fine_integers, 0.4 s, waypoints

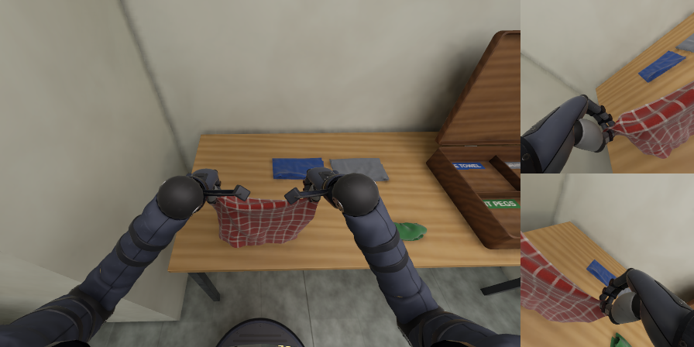R 454 -138 323, 9 1 -100, 99 8 9, 0, tips 16 43 123, 23 55 125, 6 54 124, -10 43 56, -22 42 51. L 450 125 323, 9 0 -100, -100 -4 -9, 0, tips 14 -40 123, 23 -55 125, 7 -54 124, -11 -43 56, -22 -42 51. Base. Head 0 50. Camera 127 0 810, 64 0 -77, 0 -100 0
45361,-13796,32324,20936,22607,954,0,1595,4265,12269,2327,5493,12476,622,5363,12380,-1046,4306,5630,-2195,4163,5124,44999,12494,32334,-22251,21269,-924,0,1404,-3986,12309,2331,-5450,12495,668,-5416,12418,-1053,-4296,5589,-2210,-4181,5122,0,0,0,5,8724

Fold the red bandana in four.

45364,-13816,32329,20832,22653,957,0,1636,4941,12021,2250,5125,12349,598,5107,12235,-1067,4334,5617,-2116,4148,5139,45003,12505,32340,-22340,21234,-947,0,1597,-4725,12070,2200,-4913,12266,627,-5017,12223,-1072,-4316,5548,-2165,-4198,5144,-2,0,5,4,8752
